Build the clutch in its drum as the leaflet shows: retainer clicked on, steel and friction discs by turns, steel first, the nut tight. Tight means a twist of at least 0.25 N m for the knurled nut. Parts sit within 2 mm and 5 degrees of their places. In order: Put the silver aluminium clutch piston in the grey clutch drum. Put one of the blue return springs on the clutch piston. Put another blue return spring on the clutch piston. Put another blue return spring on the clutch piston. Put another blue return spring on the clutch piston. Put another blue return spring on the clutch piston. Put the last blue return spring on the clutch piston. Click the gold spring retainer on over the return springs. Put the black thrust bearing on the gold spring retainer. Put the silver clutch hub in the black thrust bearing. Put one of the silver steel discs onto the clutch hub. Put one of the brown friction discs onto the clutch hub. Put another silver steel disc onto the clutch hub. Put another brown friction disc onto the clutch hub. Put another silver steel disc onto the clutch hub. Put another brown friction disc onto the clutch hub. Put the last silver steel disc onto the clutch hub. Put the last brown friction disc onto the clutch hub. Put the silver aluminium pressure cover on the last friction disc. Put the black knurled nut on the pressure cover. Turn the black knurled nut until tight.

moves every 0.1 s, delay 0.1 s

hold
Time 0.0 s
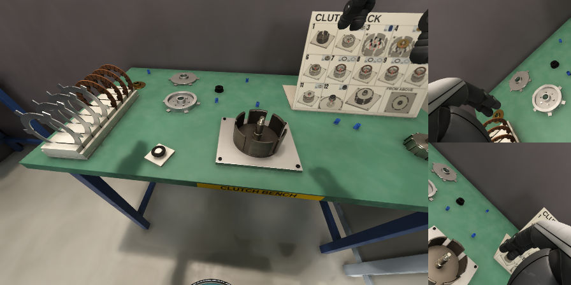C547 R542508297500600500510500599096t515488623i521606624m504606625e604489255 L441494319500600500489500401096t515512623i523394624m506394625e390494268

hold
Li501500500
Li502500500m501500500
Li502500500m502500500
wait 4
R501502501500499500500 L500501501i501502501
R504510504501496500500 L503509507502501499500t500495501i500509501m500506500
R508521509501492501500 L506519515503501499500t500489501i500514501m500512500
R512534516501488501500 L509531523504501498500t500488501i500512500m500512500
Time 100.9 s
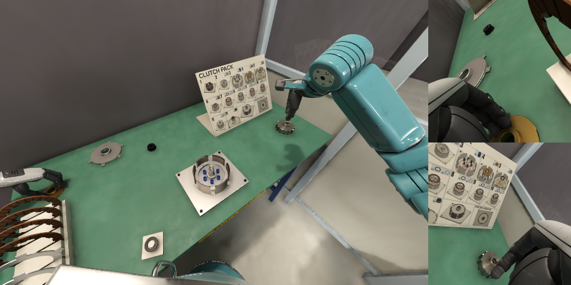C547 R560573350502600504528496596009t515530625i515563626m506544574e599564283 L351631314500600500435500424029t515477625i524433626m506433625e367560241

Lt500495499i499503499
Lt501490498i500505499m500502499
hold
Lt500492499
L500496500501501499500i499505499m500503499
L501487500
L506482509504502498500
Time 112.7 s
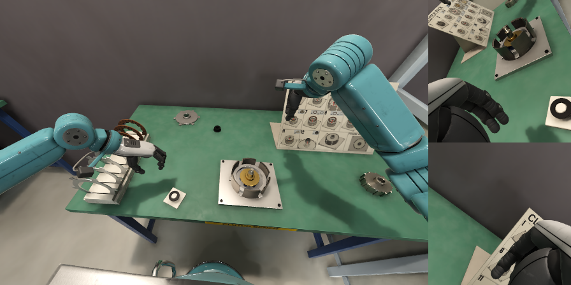C547 R560574350502600504528496596009t515530625i515563626m506544574e599564282 L448607321500600500409500459042t515481625i524424625m507424625e375567263

hold
hold
hold
hold
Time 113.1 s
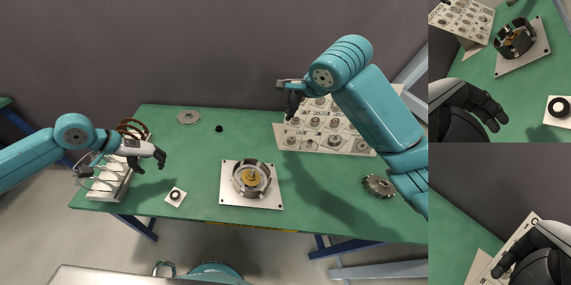C547 R560574350502600504528496596009t515530625i515563626m506544574e600564282 L448607321500600500409500459042t515481625i524424625m506425625e375567263

L506505496t500502500i500498501m500498501
L512510491
L520517484500501500500i500499500
L526521480
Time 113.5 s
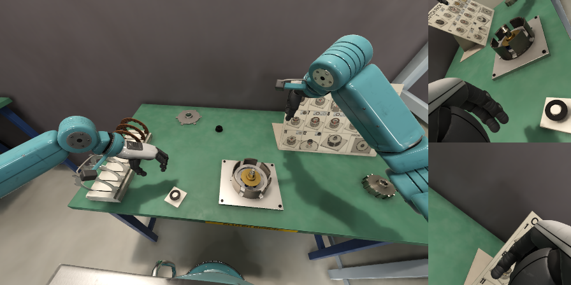C547 R560574350502600504528496596009t515530625i515563626m506544574e600564282 L450609319500600500409500459045t515482625i524423626m507423626e375568263

L529524479500502500500
L528523479
L523518483
L516513488
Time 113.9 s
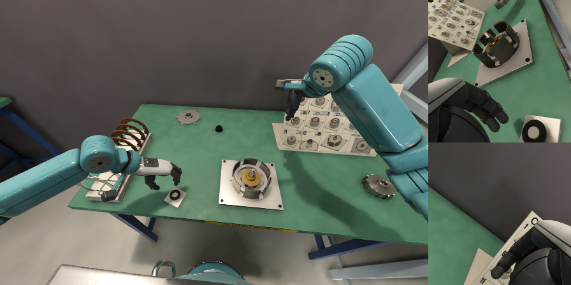C547 R560574350502600504528496596009t515530625i515563626m506544574e599564282 L461618310500600499408500461045t515483625i524423625m507423626e380577263

L508506494
hold
L500500500
hold
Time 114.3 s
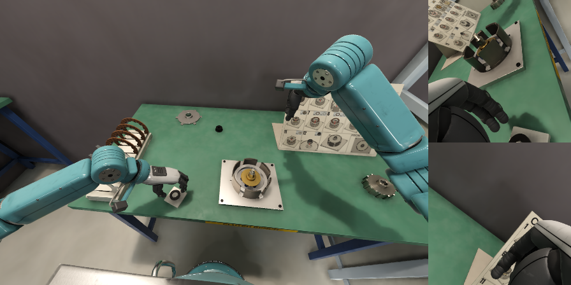C547 R560574350502600504528496596009t515530625i515563626m506544574e600564282 L465622307500600500408500461045t515483625i524423625m507423626e382580262

hold
L500508501501501500500
L500516503
L500519502
L501516501
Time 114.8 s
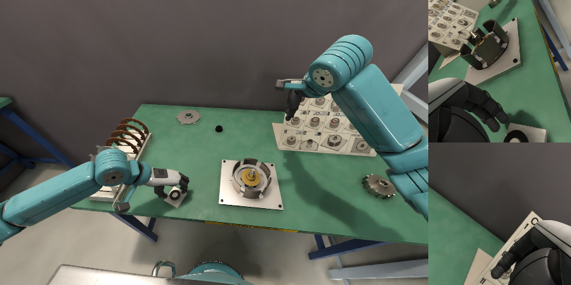C547 R560574350502600504528496596009t515530625i515563626m506544574e600564282 L466626308500600500407500462045t515483625i524423625m507423626e382581262

L500510500
L500504500
hold
hold
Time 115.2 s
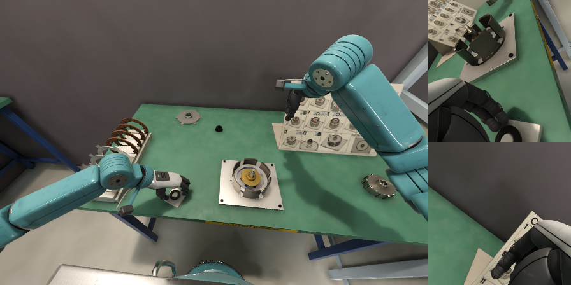C547 R560574350502600504528496596009t515530625i515563626m506544574e600564282 L466629308500600500407500462045t515483625i524423625m507423626e383583261

hold
Lt500494499i500505500m500506499
hold
Lt500495500i500505500m500506500
Lt500497500i500504500m500505500
Lt500502500i500504500m500505500
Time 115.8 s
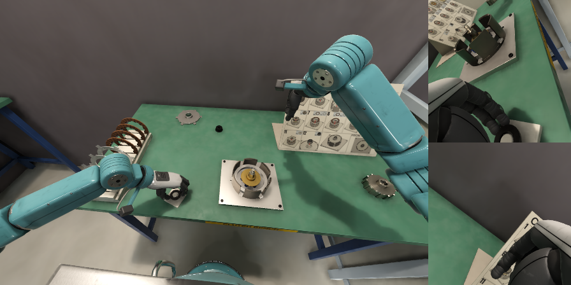C547 R560574350502600504528496596009t515530625i515563626m506544574e600564282 L466629308500600500407500462035t515478624i524428625m507428625e383583261

Li500505500m500500499
Lt500497500i499500500m500501500
Lt501492499i500500499m500501500
L500495500t501493500i500499500m500502500
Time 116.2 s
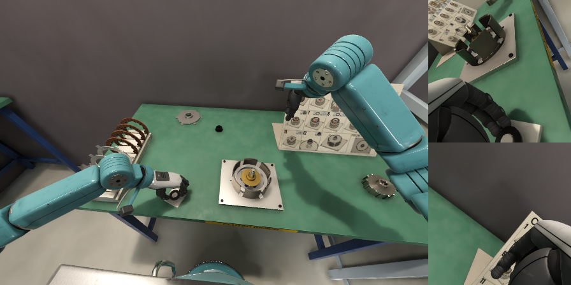C547 R560574350502600504528496596009t515530625i515563626m506544574e599564282 L466629308500600500407500462034t515480624i524431625m507430625e383583261

L501487501t500495499i500501500m500503499
L509480506500499500500t500497500i500502500
L522476512499498500500
L535474517499497500500
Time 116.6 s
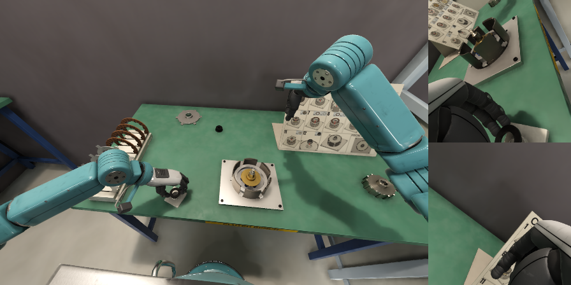C547 R560574350502600504528495596009t515530625i515563626m506544574e600564283 L467625309500600501408500461033t515478624i524430625m507430625e384582263

L543474518500496500500
L548475516500496500500
L550477513500496500500
L552478509501495500500
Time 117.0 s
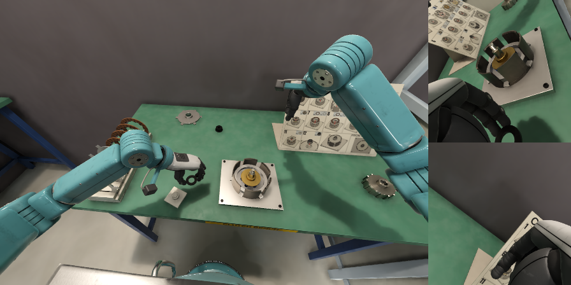C547 R560574350502600504528496596009t515530625i515563626m506544574e599564282 L484614316500600499410500457033t515478625i524430625m507431625e400588277

L553480505501495500500t500495499
L554484503500494500500
L555488502500493500500t500494499i500503500m500504499
L556494503501492500500t500494499
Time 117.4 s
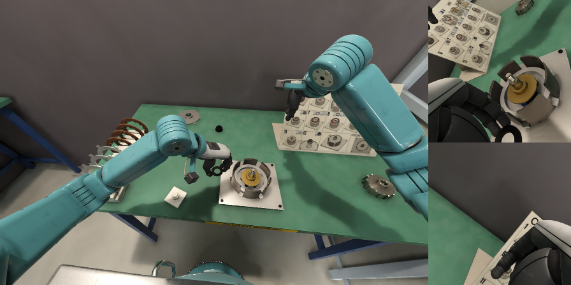C547 R560574350502600504528496596009t515530625i515563626m506544574e599564283 L506606318500600499413499450033t515478625i524430625m507431625e423590289

L555500505501491499500
L548505506501491499500
L536508506501493499500
L522507505501496499500
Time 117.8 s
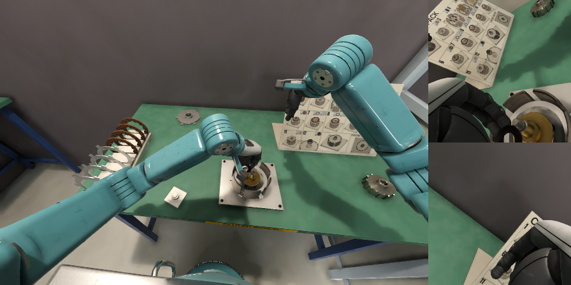C547 R560574350502600504528496596009t515530625i515563626m506544574e599564282 L528605320499600500420499440032t515478625i524430626m507431625e444589293

L509504502
L502501501
hold
hold
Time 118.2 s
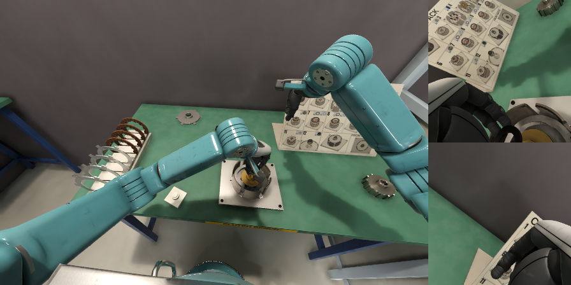C547 R560574350502600504528496596009t515530625i515563626m506544574e600564282 L534607321500600500422500437032t515478625i524430626m507431625e450588292

hold
L500508501500500499500
L500516501500500497500
L499519500
L499516500
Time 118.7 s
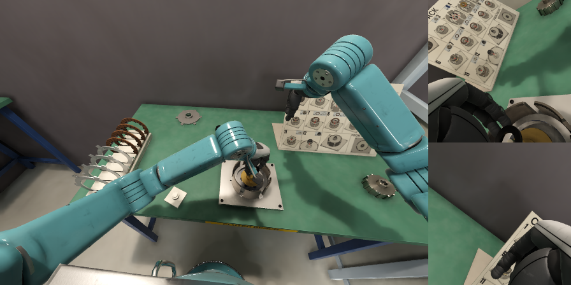C547 R560574350501600504528496596009t515530625i515563626m506544574e599564282 L534610321502600500422502437032t515478625i524430626m507431625e448590291

L500514500
L500513500
L500513500
L500512500
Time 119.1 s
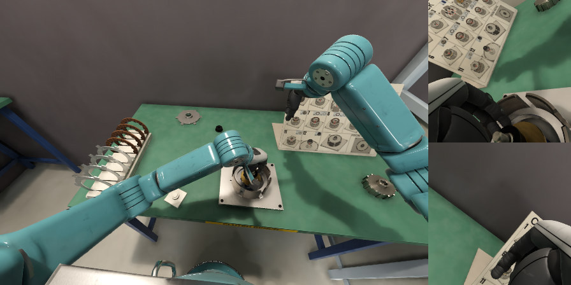C547 R560574350502600504528496596009t515530625i515563626m506544574e600564282 L534616321503600500422502437032t515478625i524431626m507431625e447593289

L500507500
L500503500
hold
hold
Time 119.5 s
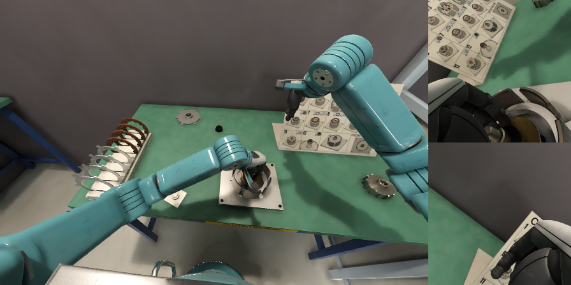C547 R560574350502600504528496596009t515530625i515563626m506544574e600564283 L534620321503600500422503437032t515478625i524431626m507431625e446594288

hold
Rt500496501i500506501m500500504
Rt500483502i500520502m499504522
Rt500469501i505533501m498526543
Rt500465498i506532498m497549544
Rt500474496i506522496m501550526
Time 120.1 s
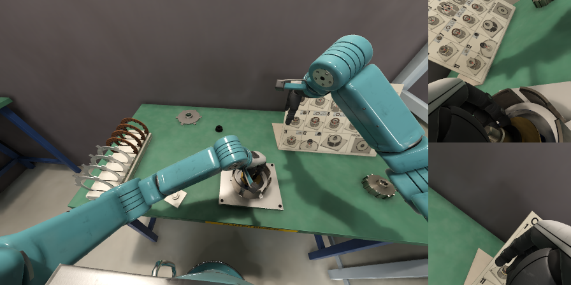C547 R560574350502600504528496596052t515507627i518591628m504557610e600564283 L534620321503600500422502437032t515478625i524431626m507431625e446594288

Ri505510497m502538507
Rm503519500
hold
R502500500t500502501i500495501m500497500 Lt501495499i499502499m500503499
